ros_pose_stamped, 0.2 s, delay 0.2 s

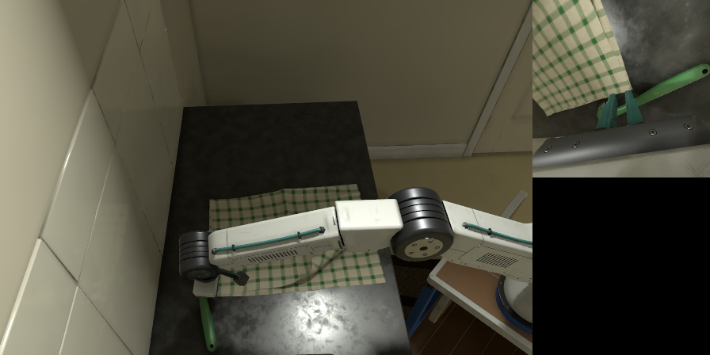R 775 -621 69, -16 -13 -98, 76 61 -21, 16. Camera 1033 -153 1096, -44 -46 -77, -69 72 -3
pose: {position: {x: 0.7750, y: -0.6209, z: 0.0690}, orientation: {x: -0.430, y: -0.896, z: 0.097, w: 0.046}}
gripper: {position: 0.0160}

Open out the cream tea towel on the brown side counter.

pose: {position: {x: 0.7451, y: -0.5868, z: 0.0901}, orientation: {x: -0.424, y: -0.903, z: 0.062, w: 0.029}}
